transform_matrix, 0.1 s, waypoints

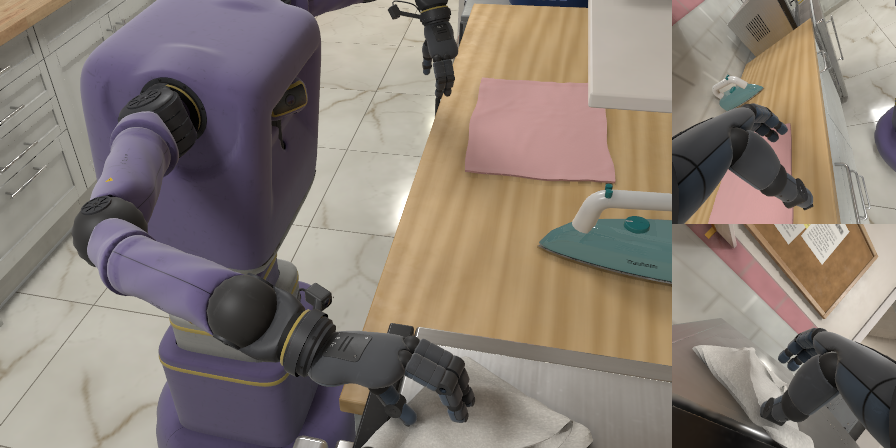R 595 -717 1180, 64 -12 -76, 74 -15 66, 55, tips 16 5 105, 26 75 107, 7 75 107. L 443 241 1047, -5 10 -99, -53 84 11, 75, tips 17 5 106, 26 -86 107, 7 -86 107. Camera 656 -1144 1730, -25 76 -61, 96 27 -6
right matrix: 0.194 0.740 0.643 0.595 0.981 -0.151 -0.123 -0.717 0.006 0.655 -0.756 1.180; gripper: 0.055; thumb: 0.016 0.005 0.105; index: 0.026 0.075 0.107; middle: 0.007 0.075 0.107
left matrix: -0.844 -0.534 -0.049 0.443 -0.536 0.839 0.095 0.241 -0.010 0.107 -0.994 1.047; gripper: 0.075; thumb: 0.017 0.005 0.106; index: 0.026 -0.086 0.107; middle: 0.007 -0.086 0.107

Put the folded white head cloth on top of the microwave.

right matrix: 0.209 0.738 0.641 0.594 0.978 -0.162 -0.133 -0.716 0.006 0.655 -0.756 1.176; gripper: 0.056; thumb: 0.016 0.004 0.105
left matrix: -0.843 -0.536 -0.053 0.444 -0.538 0.837 0.096 0.242 -0.007 0.109 -0.994 1.046; index: 0.026 -0.085 0.107; middle: 0.007 -0.086 0.106
